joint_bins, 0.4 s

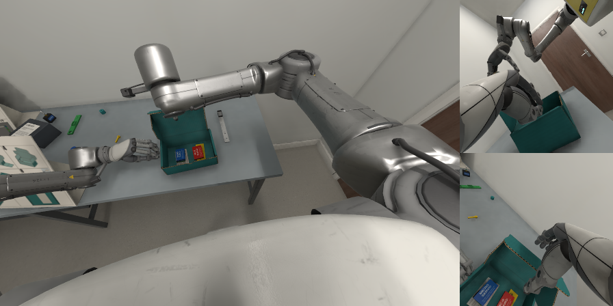R joints 77 25 -72 113 41 -94 90, 601 92 258, 5 0 -100, 99 15 5, 89, tips 10 -2 134, 25 104 136, 7 103 135, -11 104 132. L joints 58 69 -110 95 26 59 28, 508 204 106, 1 -75 -67, -4 66 -75, 0, tips 18 -45 131, 24 -59 133, 7 -63 134, -11 -66 131. Torso joints 783. Base. Head -13 58. Camera 124 -14 647, 52 -13 -85, -23 -97 0

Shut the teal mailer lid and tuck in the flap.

127 127 127 127 127 128 128 252 128 125 127 128 132 127 128 132 128 128 132 128 128 128 128 128 127 128 125 29 127 136 131 129 122 130 128 126 129 128 128 128 128 128 128 128 128 128
